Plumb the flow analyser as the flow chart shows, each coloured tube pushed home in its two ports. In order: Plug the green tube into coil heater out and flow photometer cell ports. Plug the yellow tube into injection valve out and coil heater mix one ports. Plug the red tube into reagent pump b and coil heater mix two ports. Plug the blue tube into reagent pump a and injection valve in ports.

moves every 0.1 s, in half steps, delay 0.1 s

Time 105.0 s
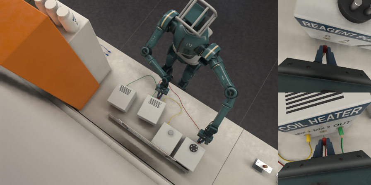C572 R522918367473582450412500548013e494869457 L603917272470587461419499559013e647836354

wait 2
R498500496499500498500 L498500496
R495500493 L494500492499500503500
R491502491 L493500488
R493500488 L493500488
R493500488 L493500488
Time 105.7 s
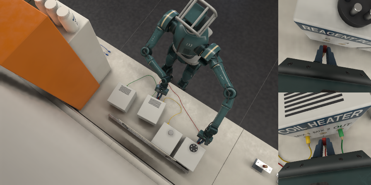C572 R521918366473582449412501548013e494869456 L602917270469587461419498559013e645836354

R493500488 L493500490
R493500490 L491500491
R493500488 L491500489
R492500486 L490502487
R491500484 L489502485
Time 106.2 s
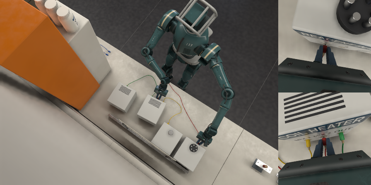C572 R519918363474582450412501548013e495868455 L601917268469587461419498559013e642838352

R489500481 L486502484
R489500481 L486502482
hold
L491502489
R494500492 L492502492
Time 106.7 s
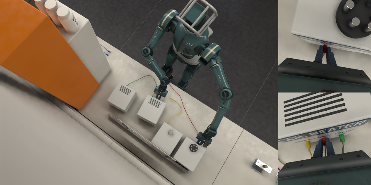C572 R519918362474583450412500548013e496867454 L600917267470587462419498559013e639839352

R496500495 L497502497
R500500500 L498502501
R501500502 L499502503
R502500504
L499502503
